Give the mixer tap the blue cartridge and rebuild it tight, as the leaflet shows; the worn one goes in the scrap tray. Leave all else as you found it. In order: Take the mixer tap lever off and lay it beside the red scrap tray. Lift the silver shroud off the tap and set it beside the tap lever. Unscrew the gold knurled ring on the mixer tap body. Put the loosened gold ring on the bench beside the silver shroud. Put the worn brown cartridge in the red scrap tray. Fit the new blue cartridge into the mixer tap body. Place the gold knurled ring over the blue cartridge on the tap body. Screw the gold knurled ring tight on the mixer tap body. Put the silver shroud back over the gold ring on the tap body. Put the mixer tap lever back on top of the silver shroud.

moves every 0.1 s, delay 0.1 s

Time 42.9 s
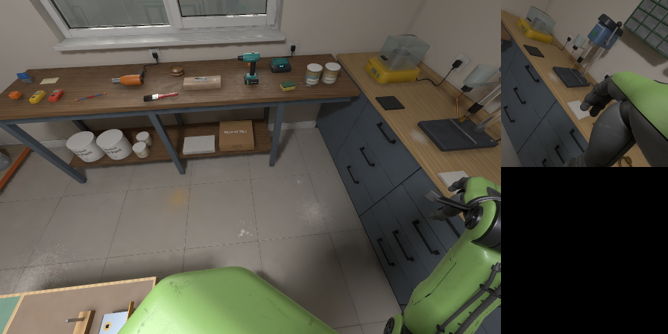C555 R614603294522596519573470561071t515504624i524590626m506590625r490540566e576624229 E532554

B502500502
B505500508
B509500515
B512500521
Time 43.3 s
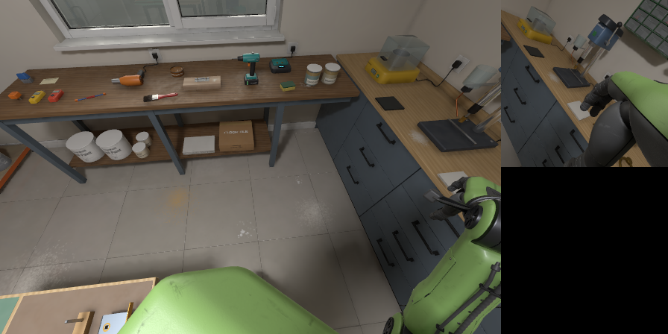C554 R614603295522596520573470561071t515504624i524590626m506590625r490540566e576624229 E532554

R500500502500500500500 B516500527
B519501532
B523501537
B526501541
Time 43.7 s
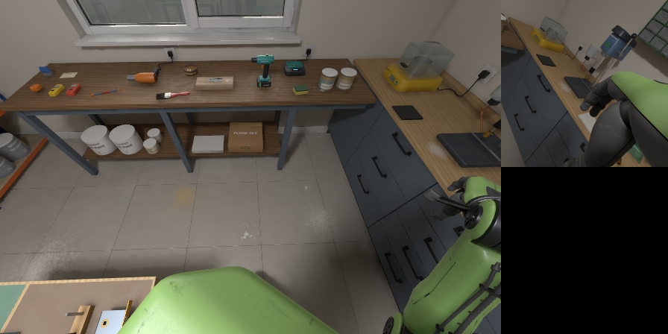C555 R614603295522595520573470561071t515504624i524590626m506590625r490540566e576624227 E532554

B529501546
R500501502 B532502552
B535502557
B538502561
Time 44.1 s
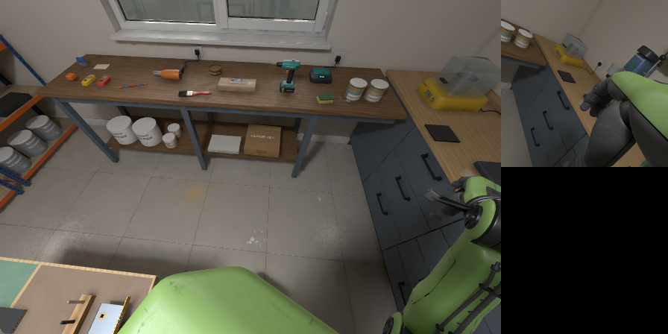C555 R614603295522595520573470561071t515504624i524590626m506590625r490540566e575624226 E532554

B541502564
B543503569
B545503573
B547503576
